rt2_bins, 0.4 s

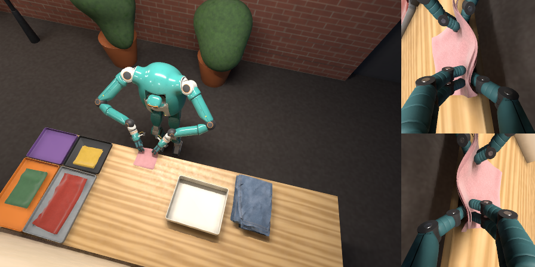R 453 -38 826, 52 50 -69, 72 17 67, 2, tips 0 -10 146, 12 9 147, -12 9 147. L 450 70 825, 51 -50 -70, -73 17 -66, 4, tips 0 9 146, 12 -12 146, -12 -11 146. Base. Camera 1098 512 2483, -48 -6 -87, -23 97 5

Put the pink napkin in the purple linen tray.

0 125 128 126 128 128 128 255 128 127 128 128 126 128 128 124 128 126 129 126 128 128 128 255 128 125 128 128 132 128 128 132 128 128 128 128
